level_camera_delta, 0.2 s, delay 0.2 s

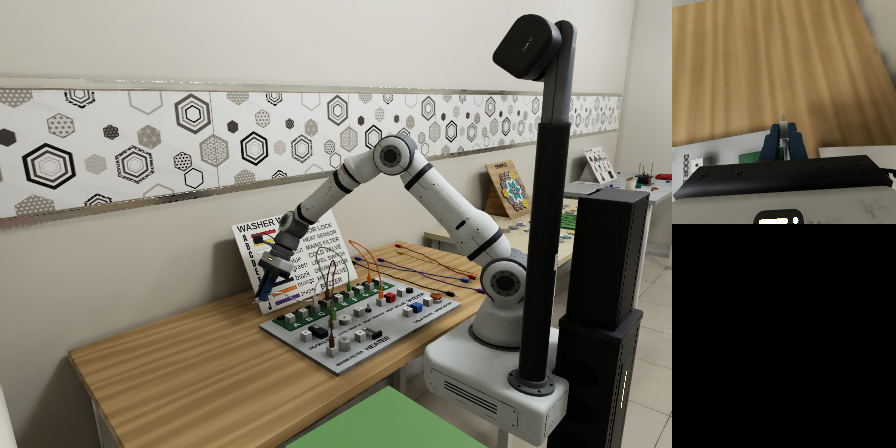R -231 496 1141, -44 84 -32, -60 -1 80, 12. Base. Camera 1415, -1 25 97, 100 3 0

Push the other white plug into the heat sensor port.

R541434504518475480488 B500500500
